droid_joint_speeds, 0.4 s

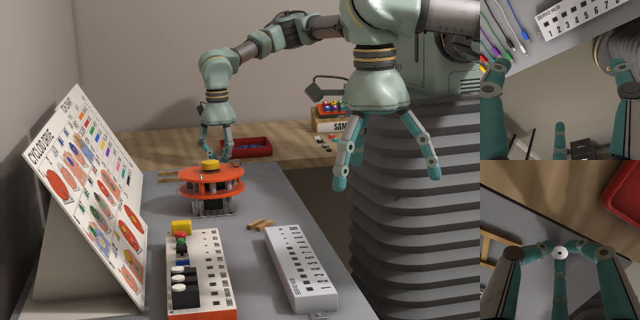R joints 83 68 -98 100 -122 90 14, 447 -428 31, 0 0 -100, -99 14 0, 19, tips 0 -18 146, 15 9 146, -15 9 146. L joints 118 83 -106 103 -128 125 -113, 378 508 209, 0 0 -100, 0 -100 0, 142, tips 0 82 147, 71 -41 147, -71 -41 147. Torso joints 322. Base. Camera 780 1525 494, -19 -95 -23, -98 21 -6

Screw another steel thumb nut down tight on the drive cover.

[0.63, -0.06, -0.19, 0.11, 0.11, 0.45, -1.96, 0.97, 0.000, 0.001, -0.002, -0.001, -0.003, 0.000, 0.000, 0.000, 0.000, -0.05, 0.00, 0.05, 0.00, -0.01, 0.00, 0.00, 0.00, 0.000, 0.000, 0.000, 0.000, 0.000, 0.000, 0.000, 0.000, 0.000, 0.002, 0.000, 0.000, 0.000]
